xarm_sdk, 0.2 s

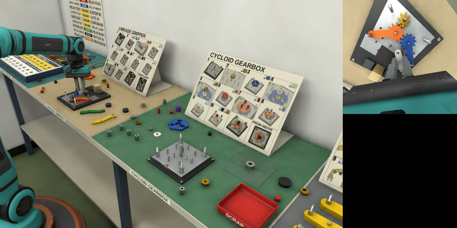R 593 64 889, 0 0 -100, -52 86 0, 15. Base. Camera -370 -927 1498, 77 39 -50, 45 -89 0
arm.set_servo_cartesian([592.5, 63.9, 889.0, -179.8, 0.1, -148.9])
arm.set_gripper_position(115)
base.move(0.0, 0.0, 0.0)

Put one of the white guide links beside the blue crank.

arm.set_servo_cartesian([592.6, 63.6, 881.7, -180.0, 0.1, -148.9])
arm.set_gripper_position(2)
